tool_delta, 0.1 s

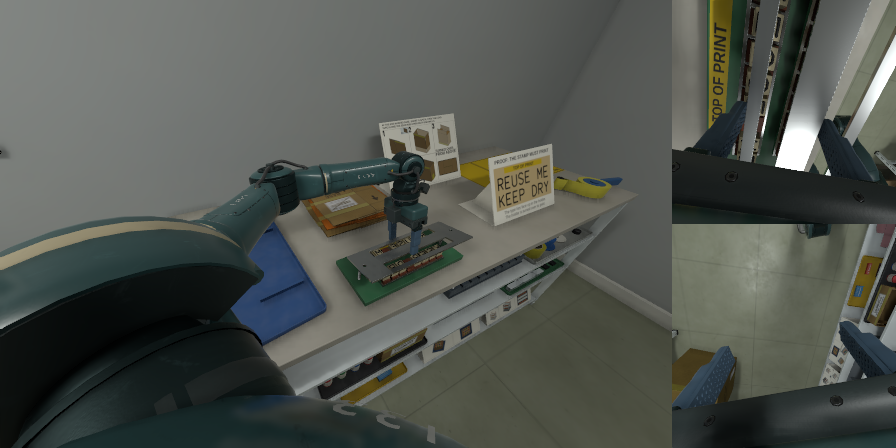R 429 220 -116, 0 100 0, -72 0 70, 110. L 183 419 456, 9 98 -18, 45 -20 -87, 75. Base. Head 44 38. Camera 1368, 0 61 79, 100 0 0

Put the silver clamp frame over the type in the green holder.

R500500500 L499490501499500499487 B500500500 E499500
